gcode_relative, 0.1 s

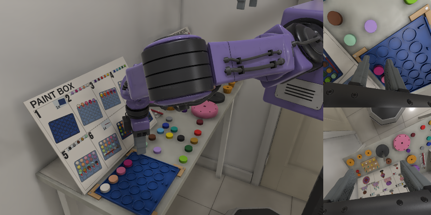R 380 -186 1216, 0 0 -100, 0 100 0, 94. L 396 390 842, 0 0 -100, -87 50 0, 34. Base. Camera -70 778 1335, 60 -63 -50, -73 -69 0

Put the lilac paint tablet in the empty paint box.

T2 G91 G1 X-2.3 Y-16.6 Z-2.2
